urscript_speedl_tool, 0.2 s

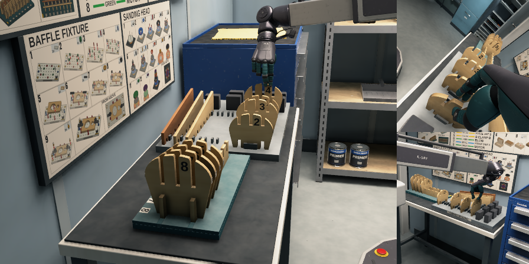R 228 370 1419, 0 100 0, -25 0 -97, 21, tips 15 30 122, 24 65 123, 6 66 123, -8 32 79, -18 33 70. Base. Camera 518, -1 36 93, 100 4 0

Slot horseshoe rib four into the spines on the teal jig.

speedl(in_tool([-0.002, 0.002, 0.042, 0.00, 0.00, 0.00]), a=5)
rq_move(199)
set_thumb([0.000, 0.000, 0.000])
set_index([0.000, 0.000, 0.000])
set_middle([0.000, 0.000, 0.000])
set_ring([0.000, 0.000, 0.000])
set_little([0.000, 0.000, 0.000])
set_base([0.000, 0.000, 0.00])
